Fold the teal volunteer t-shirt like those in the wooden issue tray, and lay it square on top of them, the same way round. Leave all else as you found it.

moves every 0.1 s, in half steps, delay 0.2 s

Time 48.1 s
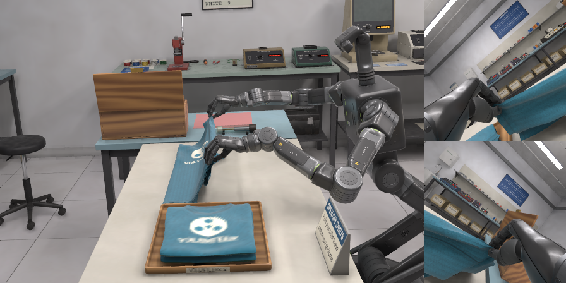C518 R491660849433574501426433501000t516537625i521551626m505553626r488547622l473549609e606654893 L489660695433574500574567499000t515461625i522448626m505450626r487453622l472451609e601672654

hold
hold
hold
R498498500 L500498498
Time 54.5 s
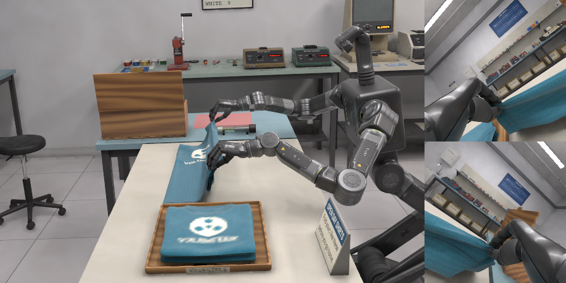C518 R494665849434575501425434501000t516537625i521551626m505553626r488547622l473549609e608667889 L492666695434575500575566499000t515462625i522448626m505450626r487453622l472451609e604674654

R530534501e527574455 L530534499
R530534499500500498500e527564459 L532532499500500498500
R534530499500500498500e529552465 L534530499500500496500
R536526499500500498500e531542471 L536526499
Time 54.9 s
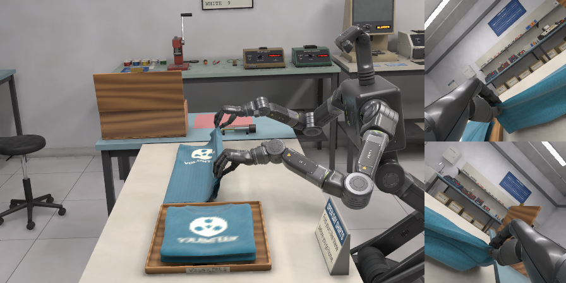C518 R498672849435576500424435501000t516537625i521551626m505553626r488547622l473549609e613683880 L496672695435576500576565499000t515462625i522448626m505450626r487453622l472451609e609676652

R540522499500500498500e533532479 L540522499
R540522499500500496500e536528485 L542522499500500498500
R540522499e536526487 L540522499500500496500
R536524499e534524485 L536522501
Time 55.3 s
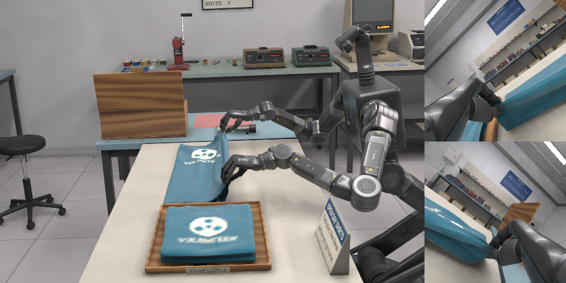C518 R506679849436577500423436501000t516537625i521551626m505553626r488547622l473549609e620692874 L504679695436577500577564499000t515462625i522448626m505450626r487453622l472451609e616678650

R530524499500500498500e529522483 L530522499500500496500
R524520499e524518485 L524520499
R518516499500500496500e518512487 L518516499
R512512500e512508492 L514514502
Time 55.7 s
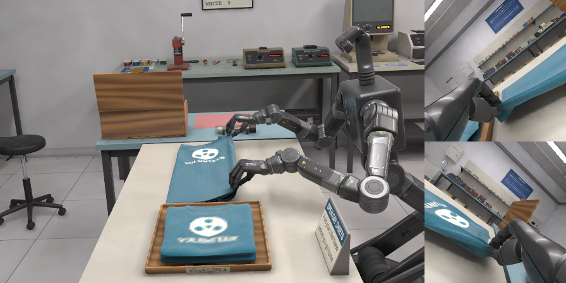C518 R513683849437578500422437501000t516537625i521551626m505553626r488547622l473549609e627697872 L511684694438578500578562499000t515462625i522448626m505450626r487453622l472451609e622678648

R508504500
hold
hold
hold
